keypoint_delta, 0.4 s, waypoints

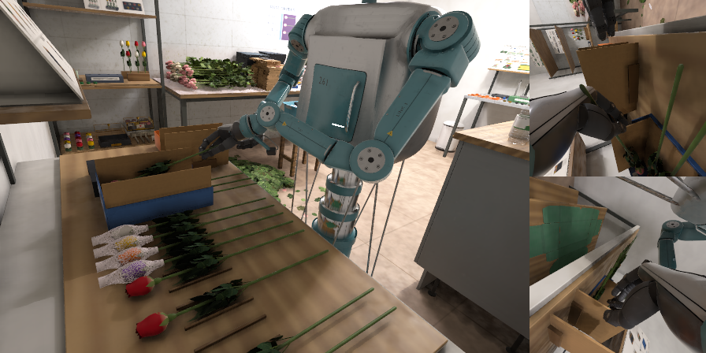R -71 330 940, -81 26 -52, 55 4 -84, 29, tips 15 24 124, 21 68 125, 4 69 125. L -148 317 777, -70 58 -41, 51 0 -86, 0, tips 14 -45 123, 22 -51 125, 4 -48 125. Base. Camera 1219, 3 43 90, 100 -7 0

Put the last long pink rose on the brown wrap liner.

R500500500502500496497500504t500500500i500500500m500500500 L487522490535541517535541517t503486495i498510496m501503498
